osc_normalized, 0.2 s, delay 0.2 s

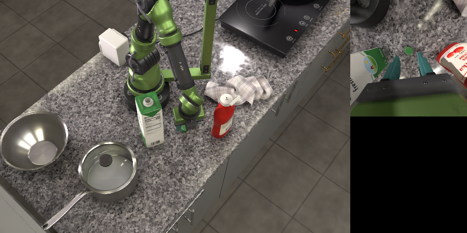R 171 129 57, -20 -5 -98, -15 99 -2, 46. Camera 844 54 1187, -53 3 -85, 7 100 -1

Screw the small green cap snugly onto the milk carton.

[0.000, 0.000, 0.000, 0.005, -0.002, 0.002, 0.02]
